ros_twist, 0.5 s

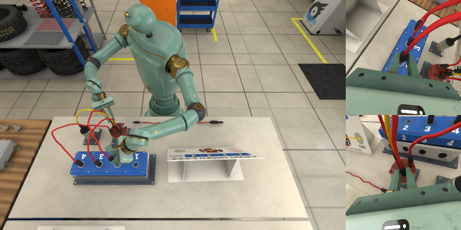R 529 144 165, 22 76 -61, 96 -27 1, 15. L 647 374 231, 59 -35 -73, -50 -86 0, 20. Base. Camera 620 720 957, -38 -37 -84, -70 71 1

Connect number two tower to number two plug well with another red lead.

right_twist: {linear: {x: -0.001, y: 0.001, z: -0.024}, angular: {x: 0.00, y: 0.00, z: 0.00}}
right_gripper: {position: 0.000}
left_twist: {linear: {x: 0.000, y: 0.000, z: 0.000}, angular: {x: 0.00, y: 0.00, z: 0.00}}
left_gripper: {position: 0.010}
cmd_vel: {linear: {x: 0.000, y: 0.000}, angular: {z: 0.000}}
